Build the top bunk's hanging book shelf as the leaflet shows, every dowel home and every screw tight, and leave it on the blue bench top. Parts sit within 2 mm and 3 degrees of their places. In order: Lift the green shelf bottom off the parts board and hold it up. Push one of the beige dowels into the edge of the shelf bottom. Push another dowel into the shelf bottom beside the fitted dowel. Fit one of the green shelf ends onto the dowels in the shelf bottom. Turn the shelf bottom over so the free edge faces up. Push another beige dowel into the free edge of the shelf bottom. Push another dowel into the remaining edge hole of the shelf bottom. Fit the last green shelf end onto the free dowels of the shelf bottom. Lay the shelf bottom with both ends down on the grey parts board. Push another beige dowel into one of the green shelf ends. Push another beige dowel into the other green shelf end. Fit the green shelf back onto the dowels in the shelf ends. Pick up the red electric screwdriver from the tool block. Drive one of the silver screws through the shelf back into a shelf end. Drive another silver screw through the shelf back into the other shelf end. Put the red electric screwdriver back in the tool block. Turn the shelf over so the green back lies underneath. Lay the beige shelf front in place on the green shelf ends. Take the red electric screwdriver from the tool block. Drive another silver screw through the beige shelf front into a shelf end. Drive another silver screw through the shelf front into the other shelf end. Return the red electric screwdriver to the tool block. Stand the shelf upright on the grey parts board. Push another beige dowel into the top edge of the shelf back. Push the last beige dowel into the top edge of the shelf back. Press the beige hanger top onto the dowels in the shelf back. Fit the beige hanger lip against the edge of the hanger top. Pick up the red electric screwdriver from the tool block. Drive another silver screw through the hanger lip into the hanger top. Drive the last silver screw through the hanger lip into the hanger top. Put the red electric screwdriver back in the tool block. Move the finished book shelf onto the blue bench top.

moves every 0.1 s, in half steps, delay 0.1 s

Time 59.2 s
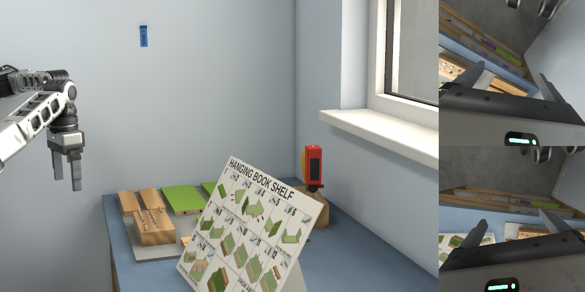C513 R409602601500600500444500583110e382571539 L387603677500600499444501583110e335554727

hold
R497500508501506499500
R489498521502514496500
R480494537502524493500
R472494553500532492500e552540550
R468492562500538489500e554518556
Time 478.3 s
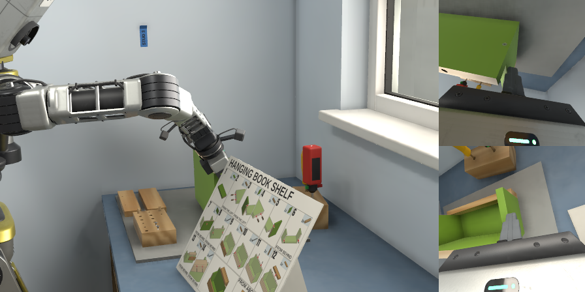C513 R512620648548582532523524406000e468546566 L490622724547588491497512599000e393571719

R517500530512494492500 L536502480495504486500
R511498530512494492500 L532502479496504487500
R507500529510496493500 L528502477498506489500
R505504526509496495500 L525504477496506490500
R502504526507494496500 L525502477496506490500
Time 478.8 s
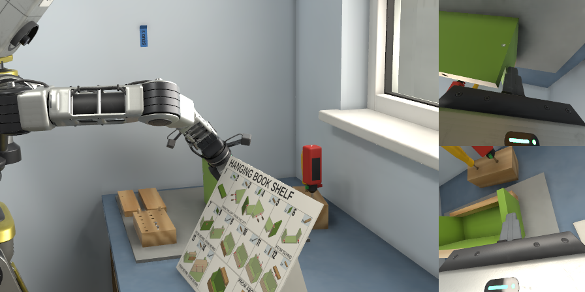C513 R518623650553578534524525406000e469550569 L496626726554584493498510599000e397573715

R502506523509494498500 L522502477495506491500
R505508512 L515502489
R506510497506496500500 L506502500
R509512486 L498502513
R508506479501498501500e502496485 L496502522
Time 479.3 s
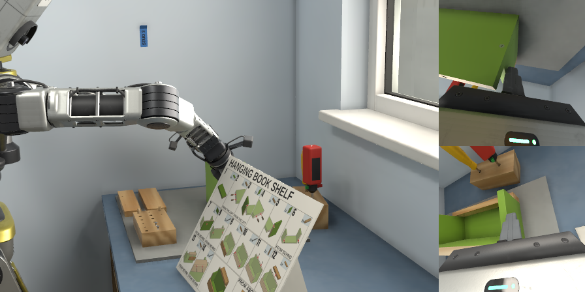C513 R519624649554576538527527407000e469552567 L498626727557582490501512599000e398573713

R505478479497498503500e499474484 L494502520
R498450486494496505500
R496426487490496509500
R495410486487494509500
R494402484485494511500
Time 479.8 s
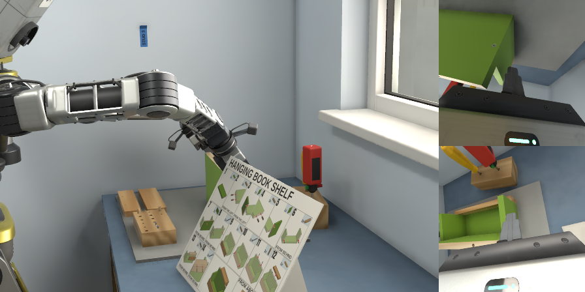C513 R519610644548581534529522407000e468541562 L497626730557582489501513599000e398573714

R491402481484494512500
R490406471484492512500
R486414456482492513500e487456474
R482434433484492515500e486464458
R477454416484492515500e484474444
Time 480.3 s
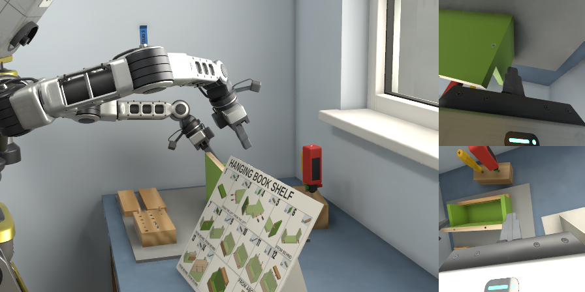C513 R516586634536590524533512406000e465529556 L497626730557582489501513599000e398573714

R474474404485492514500e482486433
R474488398487492512500
R473494397487492512500
R472496396485494514500
R473494397485494514500
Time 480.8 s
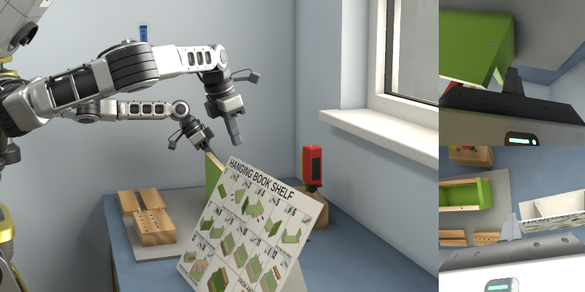C513 R508582607524596515539505408000e459528537 L497626730557582489501513599000e398573714

R474494401487494512500
R479496418488494508500
R485498440490496507500
R493500469
hold
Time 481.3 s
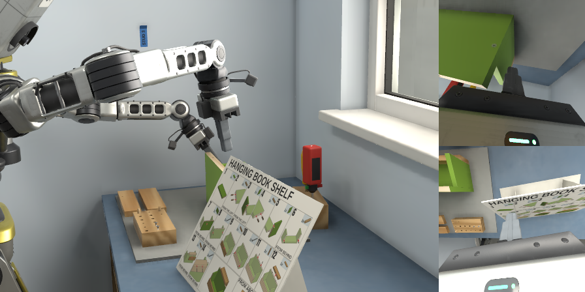C513 R503580589516598508544500410000e454531525 L497626729557582489501513599000e398573714

hold
hold
R500496500e499490501 L500494500e500490503
R500484500e499476501 L500482500e500476503
R500466500e500464500 L501466501e500464500
R500456500e500460500 L500458500e500460500
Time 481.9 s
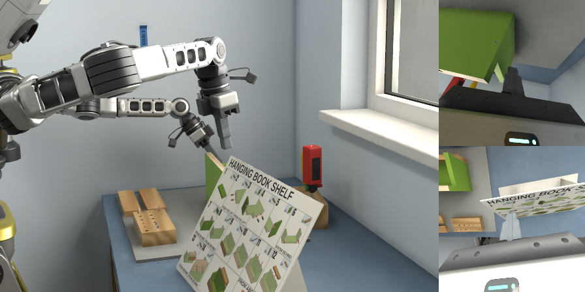C513 R503577589516598507543500410000e453526525 L497622730557582489501513599000e398569714

R500458500e501460501 L499458499e499462501
R500468500e500464500 L500468500e499464499
R500484500e501478499 L500486500e500478497
Le500494497
hold
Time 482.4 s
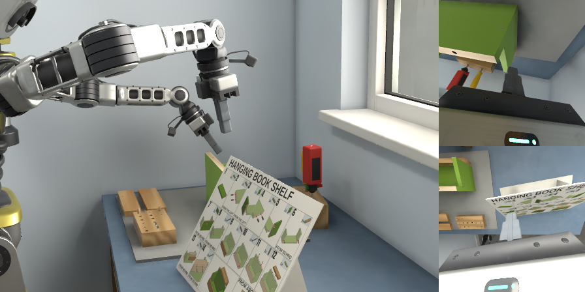C513 R503570589516598507543500410000e453519525 L497615730557582489501513599000e398562714

hold
hold
L500498500
B500500493
B500500479
B500500462
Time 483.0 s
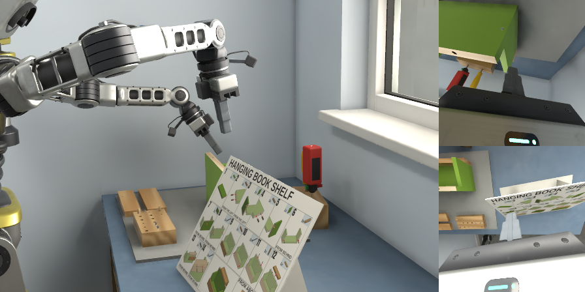C513 R503570587516598507542500409000e451519523 L499615728557582488502513599000e400562713

L502498496 B500500449
R500500497 L502500496 B500500439
R500500497 L503500497 B500500432
B500500429
R499500499 B500500431
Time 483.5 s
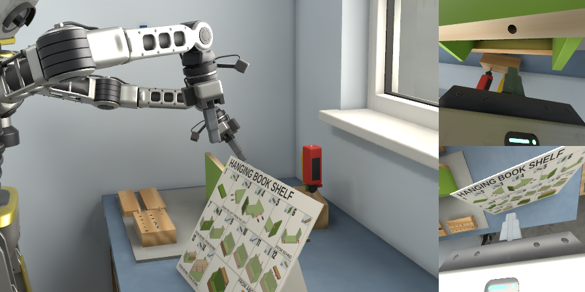C513 R495570556517598504522500402000e429519504 L521615694553582476524513596000e423562700

B500500438
B500500448
B500500461
R501500501 L500500503 B500500476
R503500503 L498500504
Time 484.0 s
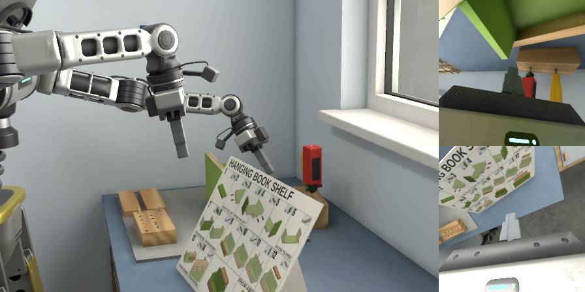C513 R481570530518598500502500400000e409519493 L534615661547582467542512590000e438562687

R501500504 L498500507
hold
hold
hold
L483482502501500504522
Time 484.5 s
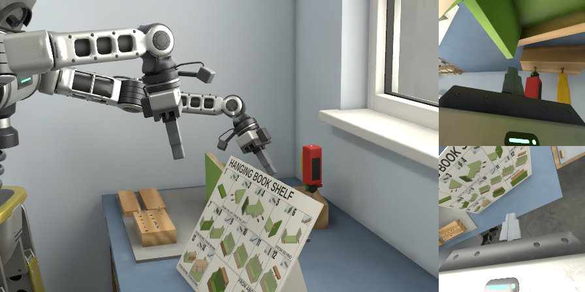C513 R481570530518598500502500400000e409519493 L535615661547582466542513590000e438562688

L463466504504498507500
L436464507507498510500
L411476506508498514500
L396490508509498516500
L393498508508496514500
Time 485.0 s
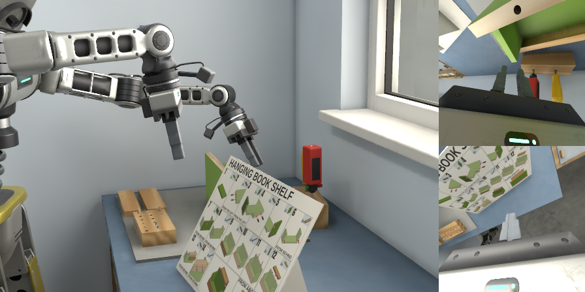C513 R481570530518598500501500400000e409519493 L519608662540587472540511591022e429561706

L393502508508496514500e454492562
L393504508506498516500e457488553
L393502508506498516500e457488548
L392504507508498517500
L392504507509498516500
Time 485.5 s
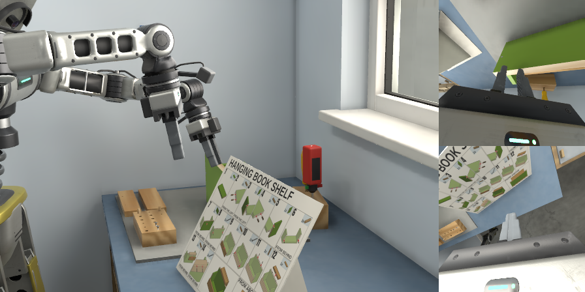C513 R481570530518598500501500400000e409519493 L490608664530593480535509593022e417559721

L393502508509498516500
L393502508506498516500
L393504508506498516500
L393510508509496516500
L399520509511496517500
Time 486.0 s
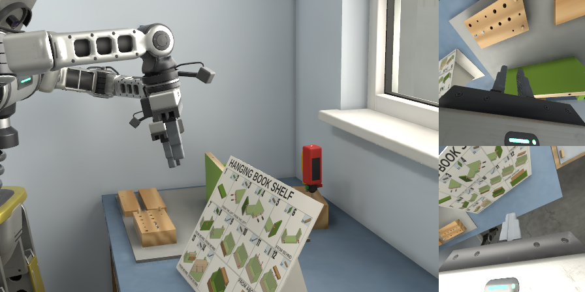C513 R481570530518598500501500400000e409519493 L461609667517598488532506595022e405556729

L412546508509498519500
L430570507509498519500e489512502
L450586505509496516500
L467590503509496513500
L480576502505498509500
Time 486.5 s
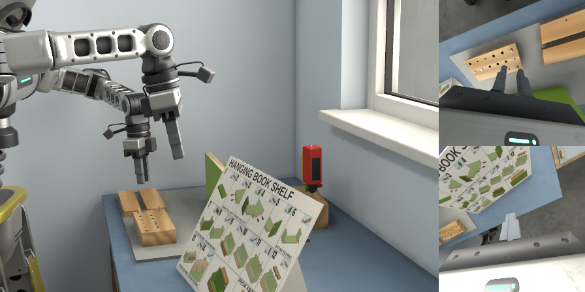C513 R481570530518598500501500400000e409519493 L442625669503600498528501596022e403561729

L490554501503500503500
L496528501
hold
L501500499
hold
hold
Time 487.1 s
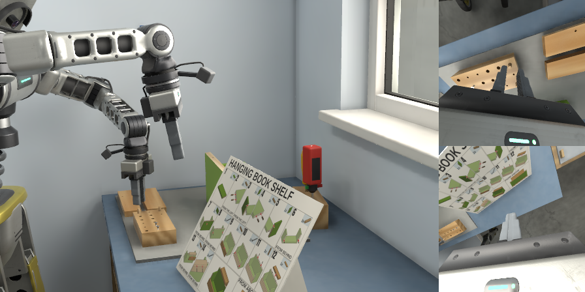C513 R481570530518598500501500400000e409519493 L440635669500600500528500596022e403564728

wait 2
L499512499
L497524497
L496528496
L497524494
L497516497
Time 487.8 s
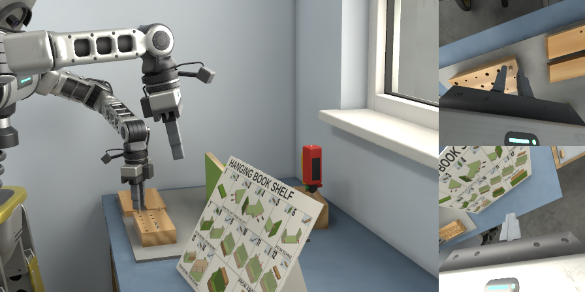C513 R481570530518598500501500400000e409519493 L440640668500600500528500596022e403567727

hold
hold
L500498500500500500478
hold
hold
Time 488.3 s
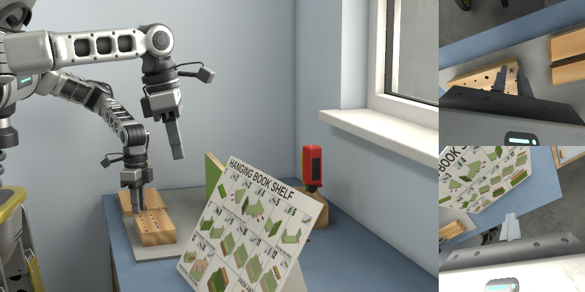C513 R481570530518598500501500400000e409519493 L439641668500600500528500596007e403567727

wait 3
L500498500
L500480500
L503460500
L506450500
L514450501
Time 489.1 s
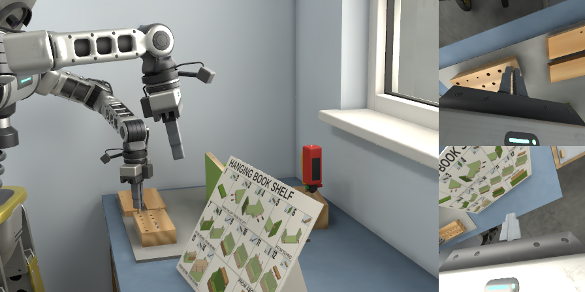C513 R481570530518598500501500400000e409519493 L440635668500600500528500596006e403565728

L541452500
L572456502
L588456501e548486475
L593456501e552482471
L595456502
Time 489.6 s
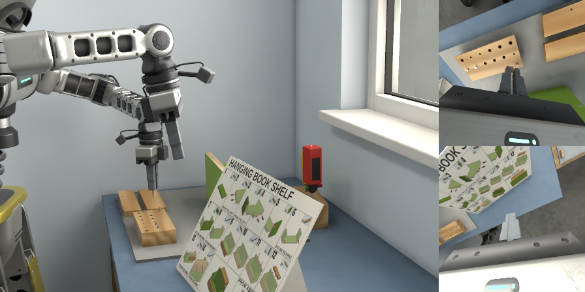C513 R481570530518598500501500400000e409519493 L456623668500600500528500596006e413561723

L593454504
L592454502
L593454501
L593456501
L593456504501500499500
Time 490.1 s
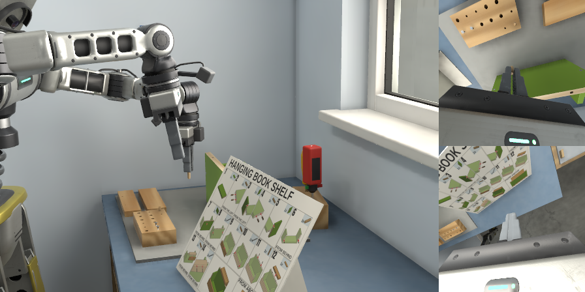C513 R481570530518598500501500400000e409519493 L481611668499600499528501596006e426557712

L590456504
L583462502
L559484502501500499500
L534508501
L514514503
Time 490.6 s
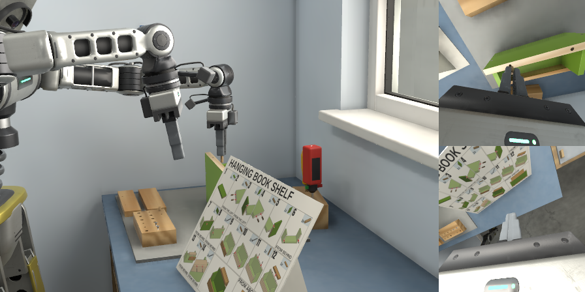C513 R481570530518598500501500400000e409519493 L501603669499600500528501596006e436552698

hold
hold
hold
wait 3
L496508493
L492516488
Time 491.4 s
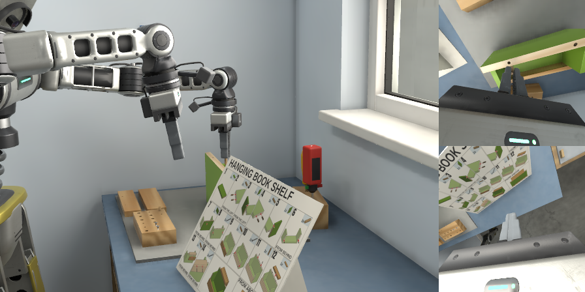C513 R481570530518598500501500400000e409519493 L502604669500600500528500596006e436553698

L493518490
L497516497
L500514500
L500516500
L500520500
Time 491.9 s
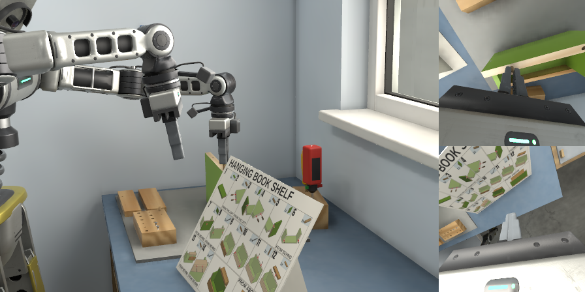C513 R481570530518598500501500400000e409519493 L501608667500600500528500596006e436555698

L500526500
L500520500
L500518500501500501515
L500516500501500501508
hold
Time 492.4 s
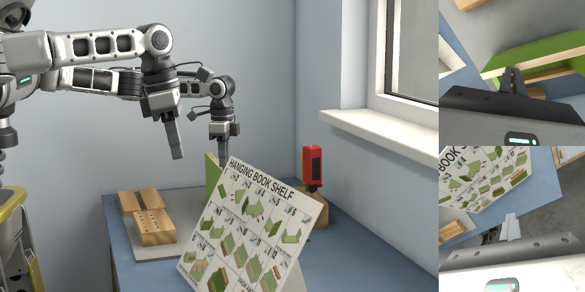C513 R481570530518598500501500400000e409519493 L500611667500600500528500596021e436556697

hold
hold
hold
hold
L500488500e503486503
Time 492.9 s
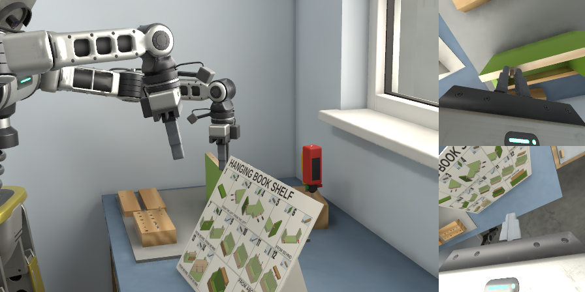C513 R481570530518598500501500400000e409519493 L501612667500600500528500596014e436556697

L500474500
L500468500
L500472500
L500484500
hold
